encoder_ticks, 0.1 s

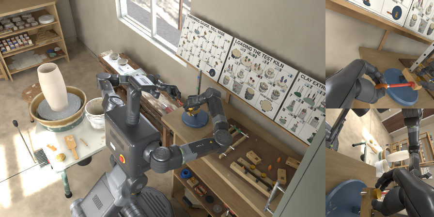R joints 93 17 -75 77 119 -76 -95, 488 70 112, 26 37 -89, -82 58 0, 27, tips 16 26 124, 24 69 125, 6 69 126, -10 42 58, -22 40 53. L joints 68 76 -70 106 129 -28 17, 500 226 86, -5 -86 -51, -100 5 0, 8, tips 15 -35 124, 23 -57 125, 6 -60 125, -10 -43 56, -22 -42 51. Torso joints 219. Base. Camera -438 -893 1315, 44 60 -67, 81 -59 0
3101,2237,1199,2929,3402,1185,967,27,16,26,124,24,69,125,6,69,126,-10,42,58,-22,40,53,2827,2914,1248,3258,3515,1726,2244,8,15,-35,124,23,-57,125,6,-60,125,-10,-43,56,-22,-42,51,219,0,0,2048

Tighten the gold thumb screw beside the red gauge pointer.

3114,2157,1202,2774,3462,1017,754,22,15,30,124,24,65,125,6,63,126,-10,41,66,-21,39,60,2828,2914,1248,3259,3514,1727,2245,0,14,-44,122,23,-54,125,6,-54,123,-10,-44,56,-22,-42,51,219,0,0,2048
